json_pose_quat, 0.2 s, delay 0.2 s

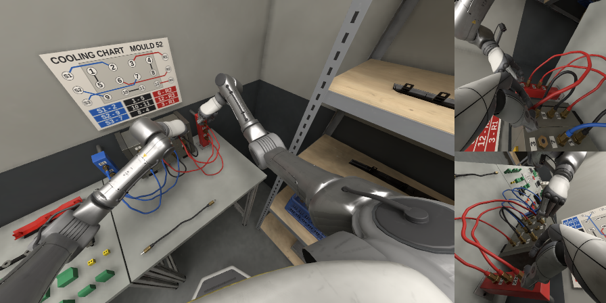R 804 -129 229, 41 16 -90, -28 96 5, 9, tips 17 32 122, 18 69 124, 7 47 80, -11 43 71. L 730 20 234, 58 12 -80, -34 93 -11, 0, tips 18 -41 123, 19 -62 124, 7 -49 68, -11 -46 61. Base. Camera 134 -26 712, 65 -22 -73, -32 -95 0
{"right": {"position": [0.804, -0.129, 0.229], "rotation": [0.218, -0.135, 0.965, 0.055], "gripper": 0.009, "thumb": [0.017, 0.032, 0.122], "index": [0.018, 0.069, 0.124], "middle": [0.007, 0.047, 0.080], "ring": [-0.011, 0.043, 0.071]}, "left": {"position": [0.730, 0.020, 0.234], "rotation": [0.315, -0.182, 0.931, 0.005], "gripper": 0.000, "thumb": [0.018, -0.041, 0.123], "index": [0.019, -0.062, 0.124], "middle": [0.007, -0.049, 0.068], "ring": [-0.011, -0.046, 0.061]}, "base": [0.000, 0.000, 0.000]}

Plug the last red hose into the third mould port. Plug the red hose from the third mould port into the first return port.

{"right": {"position": [0.794, -0.099, 0.230], "rotation": [0.274, -0.119, 0.950, 0.089], "index": [0.018, 0.069, 0.123], "middle": [0.007, 0.047, 0.079]}, "left": {"position": [0.720, 0.042, 0.217], "rotation": [0.257, -0.175, 0.950, 0.023], "thumb": [0.019, -0.052, 0.119], "index": [0.021, -0.051, 0.119], "ring": [-0.011, -0.046, 0.060]}}
